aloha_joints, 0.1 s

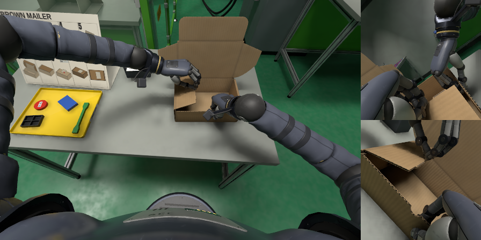R joints 35 40 -54 123 25 -79 46, 473 -111 852, 3 1 -100, 95 30 3, 0, tips 18 39 124, 22 51 126, 7 48 124, -11 45 120, -27 49 109. L joints 99 28 -129 85 20 33 65, 542 -11 927, 3 -48 -88, -5 87 -48, 0, tips 16 -51 116, 21 -58 123, 4 -60 123, -12 -63 122, -28 -65 110. Torso joints 681. Camera 116 4 1377, 53 3 -85, 6 -100 0
[1.727, 0.481, -2.256, 1.483, 0.353, 0.571, 1.138, 0.00, 0.016, -0.051, 0.116, 0.021, -0.058, 0.123, 0.004, -0.060, 0.123, -0.012, -0.063, 0.122, -0.028, -0.065, 0.110, 0.604, 0.694, -0.942, 2.151, 0.434, -1.371, 0.810, 0.00, 0.018, 0.039, 0.124, 0.022, 0.051, 0.126, 0.007, 0.048, 0.124, -0.011, 0.045, 0.120, -0.027, 0.049, 0.109, 0.681]

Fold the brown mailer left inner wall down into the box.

[1.810, 0.410, -2.345, 1.479, 0.326, 0.544, 1.230, 0.00, 0.019, -0.061, 0.111, 0.020, -0.047, 0.119, 0.004, -0.056, 0.121, -0.012, -0.061, 0.122, -0.028, -0.063, 0.110, 0.593, 0.690, -0.955, 2.128, 0.427, -1.358, 0.807, 0.00, 0.021, 0.078, 0.100, 0.018, 0.027, 0.113, 0.005, 0.039, 0.119, -0.011, 0.042, 0.119, -0.027, 0.049, 0.109, 0.680]
